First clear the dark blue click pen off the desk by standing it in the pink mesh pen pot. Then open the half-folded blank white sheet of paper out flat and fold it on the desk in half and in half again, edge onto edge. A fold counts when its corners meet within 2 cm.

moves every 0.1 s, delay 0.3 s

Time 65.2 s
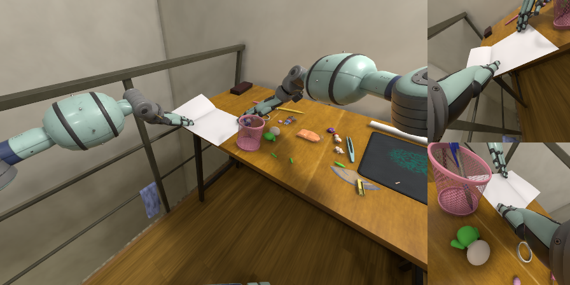C539 R552597395511599496409512539029t555604574i527643597m505654601r483645598e590529311 L468598381501600503456503410026t555396574i527356597m505353609r483357601e397554299

L518487507499501500500m500490490r499497497
L522494515499502501500m500491491r499498497
L524498521m500495494
L525500524500502501500
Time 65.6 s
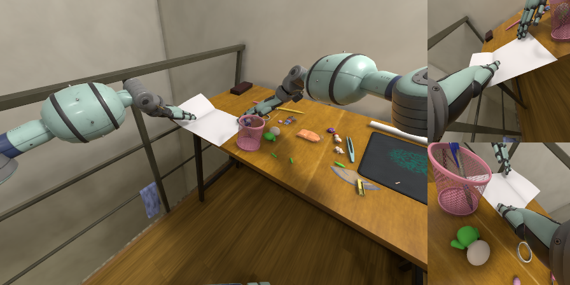C539 R552597395511599496409512539029t555604574i527643597m505654602r483645598e590529311 L472591382502600502456503410027t555396574i527356597m505352608r483355597e400552301

L525500525500502500500m500499499r500499498
L525500525499502500500r500499498
Rm499496504 L525501525r500499498
L524501524500502500500
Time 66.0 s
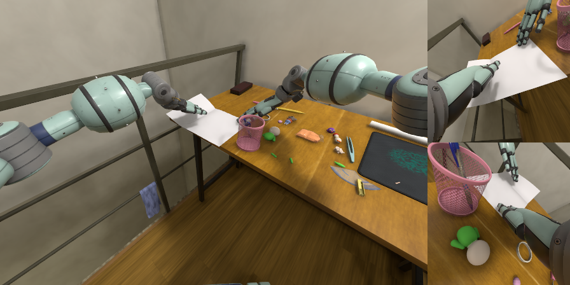C539 R552597395511599496409512539029t555604574i527643597m505654602r483645598e590529311 L482591392501600501453501412029t555396574i527356597m505347602r482356599e414551308

L522501522500502501500
L516504517
L510508511501501500500
L502513505
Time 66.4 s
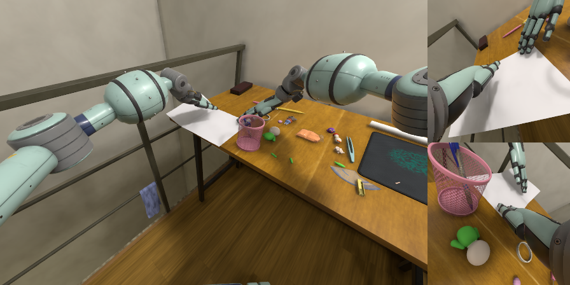C539 R552597395511599496409512539029t555604574i527643597m505654602r483645598e590529311 L492592403500600499451499413029t555396574i527356597m505347602r482358601e433549313

Rm499495505 L498515501
L497515499
L498514497500500500500
Rm500495506 L499511496
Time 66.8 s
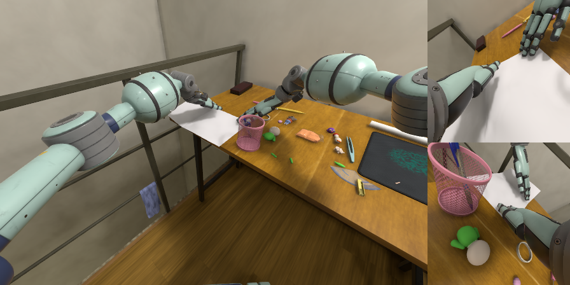C539 R552597395511599496409512539029t555604574i527643597m504653602r483645598e590529311 L495597407500600499450499414029t555396574i527356597m505347602r482358601e442550313

L499510495
Lr500498497
Lm499503504
Lr500498497
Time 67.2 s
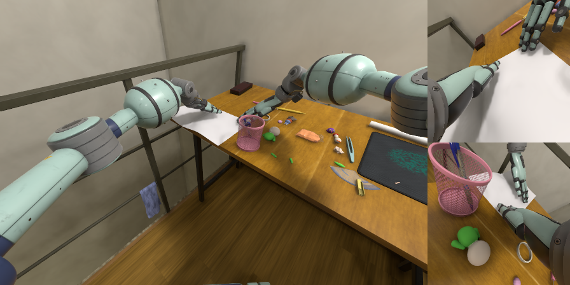C538 R552597395512599496409512539029t555604574i527643597m504653602r483645598e590529312 L495600408501600501450502414031t555396574i527356597m505344599r482356598e442553314

R501503497 Lm499504506r500498497
Lm499505507r500498496
Rm501495505 Lm499505506r500498496
Lr500497494
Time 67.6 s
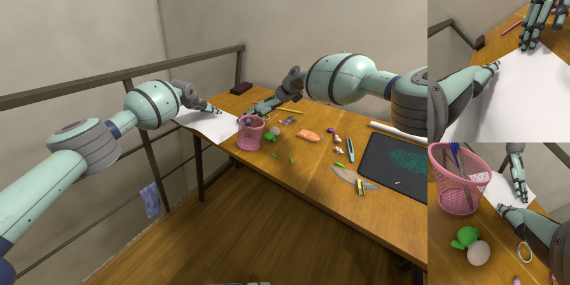C538 R552597395511599496409512539029t555604574i527643597m504653602r483645598e590529311 L495600408502600502449503414031t555396574i527356597m505343598r482354597e441553314

Lm499506507r499496493
Lm499507507r500498497
Lm499507507r500499499
Lm499506506
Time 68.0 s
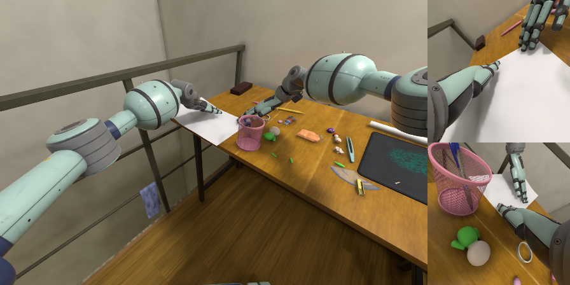C538 R552597395511599496409512539029t555604574i527643597m504653602r483645598e590529311 L495600408502600502449503414031t555396574i527356597m505344599r482353596e441553313

Lm499507507r500499499
Lm499506506
Lm499508507
Rm502495505 Lm499506505
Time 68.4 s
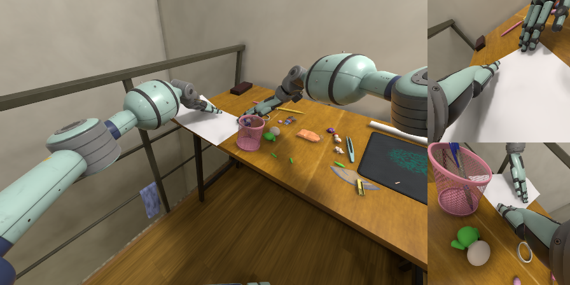C538 R552597395511599496409512539029t555604574i527643597m504653602r483645598e590529311 L495600408502600503449503414030t555396574i527356597m504345600r482353595e441553313

L497504494
Rm501495506 L497499494m499506505
L497492494498500501500i500501500m499510509
L497484494499500500500m499511510
L493481493e503488502
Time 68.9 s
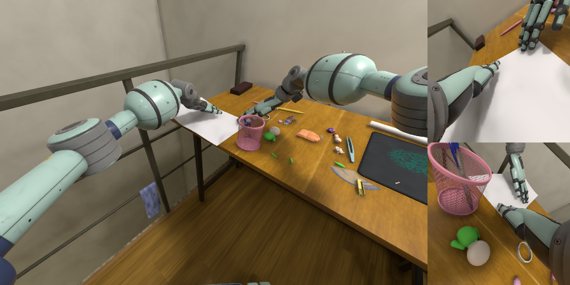C539 R552597395511599496409512539029t555604574i527643597m505653601r483645598e590529311 L495600408502600502449502414031t555396574i527356597m504344597r482353595e442553313

L488481491m501500502e495491500
L479486488m501495498e484496499
L474491485499499501500m501495497e479501497
L472496485m500497497
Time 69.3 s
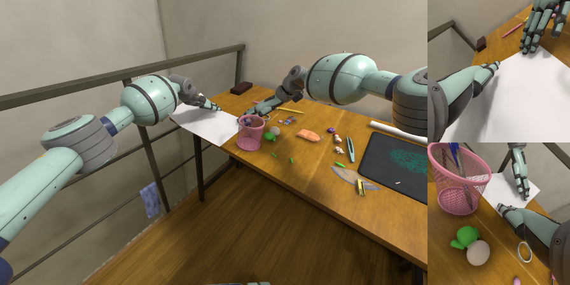C539 R552597395511599496409512539029t555604574i527643597m505653602r483645598e590529311 L493595407502600501449501414025t555396574i527357597m503355607r482353595e436549313

L475500486m500497497
L481507490499500500500
L489511495
L496515497499500501500
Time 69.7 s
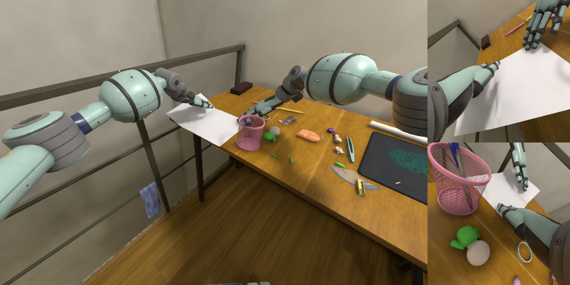C539 R552597395511599496409512539029t555604574i527643597m505653602r483645598e590529311 L483592402501600501450501413028t555396574i527357597m504349604r482353595e423550311

L498517498
Rm500495505 L499515498
L500512498
Rm500496504 L500509498
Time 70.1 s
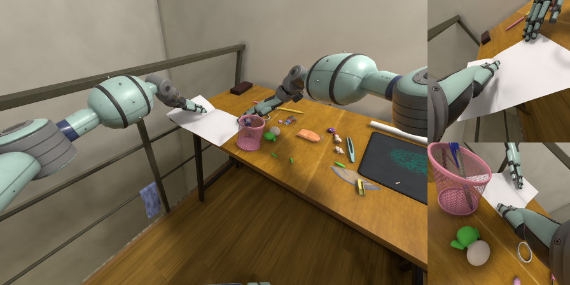C539 R552597395511599496409512539029t555604574i527643597m505653602r483645598e590529311 L478597400500600500450500413029t555396574i527357597m504347602r482353595e420553310

L500507498m500504505
Lm500505507
Li500500501m500506508
Lm500508509
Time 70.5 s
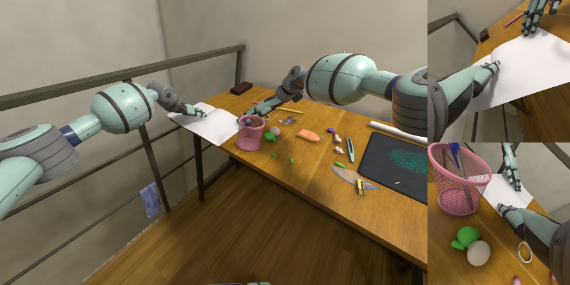C538 R552597395511599496409512539029t555604574i527643597m504653602r483645598e590529311 L478600401501600501450502413031t555396574i527357596m504343597r482353595e420555310

Lm500507509
L500505497497500501500m500509510
L499505497i500501501m500510511
Lm500511511
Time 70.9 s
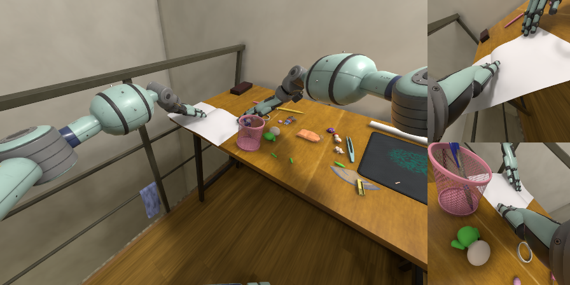C538 R552597395511599496409512539029t555604574i527643597m504653602r483645598e590529311 L478600401501600502450502413032t555396574i527356596m504343597r482353595e420555309

Lm500512512
Lm500512513
Rm500495505 Lm500512513
Lm501513514
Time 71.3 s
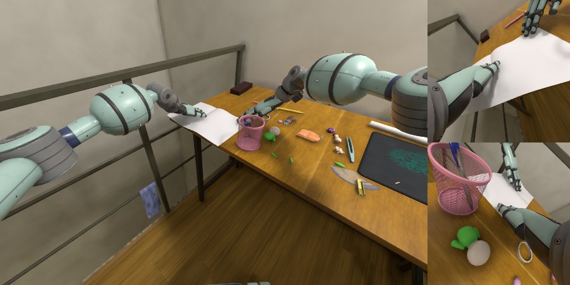C538 R552597395511599496409512539029t555604574i527643597m504653602r483645598e590529311 L478600401502600502450503414031t555396574i527357597m504343597r482353595e419555309

L499504497
Rm501495506 L499501497m501514515
L499496496497500501500m500514515
L499489496498500501500m500514514
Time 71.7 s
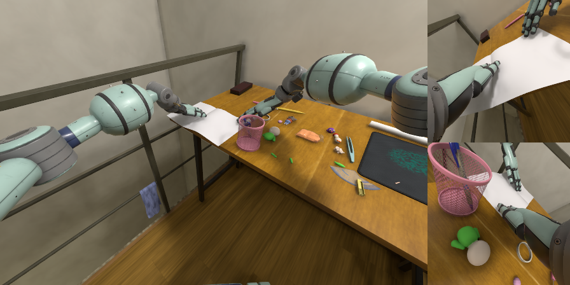C538 R552597395511599496409512539029t555604574i527643597m504653602r483645598e590529311 L478600401502600502450503414030t555396574i527357597m504344598r482353595e419555309

L498485493
L497484487i500500499m500506505
Rm500495505 L496486479m500497498e490494497
L495490473m500492493
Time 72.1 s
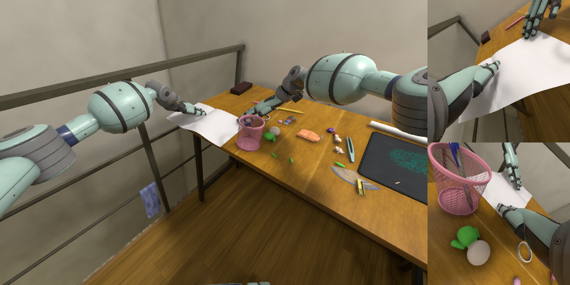C539 R552597395511599496409512539029t555604574i527643597m505653602r483645598e590529311 L478597400502600502450502414025t555396574i527357597m505355611r482353595e418553309

L495495473499500501500m500492492
Rm500495505 L496504480m500494494
L498511488m500495494
L498516495499500500500
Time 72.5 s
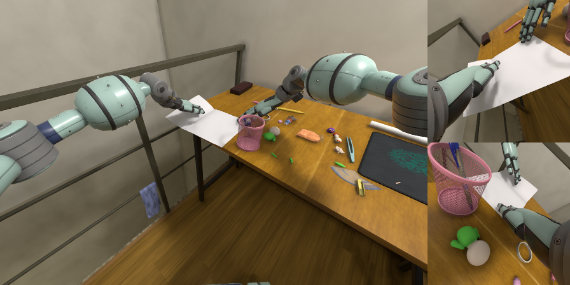C539 R552597395511599496409512539029t555604574i527643597m505653602r483645598e590529311 L476592392501600501450501413026t555396574i527357596m505353609r482353595e409551306

Rm500495506 L499516498
L499516499
L500513499
L500510499
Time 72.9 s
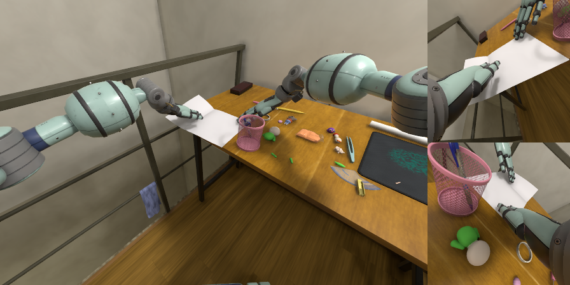C539 R552597395511599496409512539029t555604574i527643597m505653602r483645598e590529311 L475597388500600500450500413029t555396574i527357596m505347602r482353595e407554304

L500508498m500502503
Rm500495505 Li500500501m500505506
L500503498m500506507
L500497499m500505506
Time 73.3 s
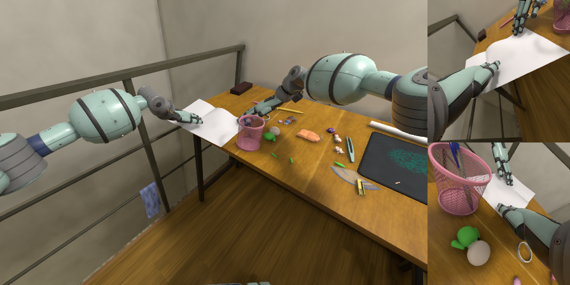C538 R552597395511599496409512539029t555604574i527643597m504653602r483645598e590529311 L475601388501600502450502413031t555396574i527356596m504343597r482353595e407556304

L500490498m500507509
L501483498
L500477499498499500500m500505506
L497474503497496498500m500500499
